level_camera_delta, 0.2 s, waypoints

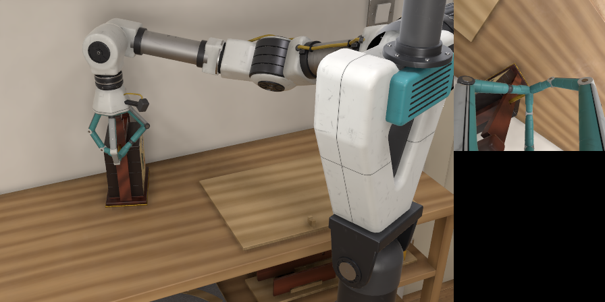R -258 739 1225, 1 100 0, -82 1 -57, 0, tips 0 -4 167, 5 3 167, -4 2 167. Base. Camera 878, -1 50 87, 100 1 0

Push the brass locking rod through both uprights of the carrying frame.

R500500507t500506497i493497497m506496496 B500500500
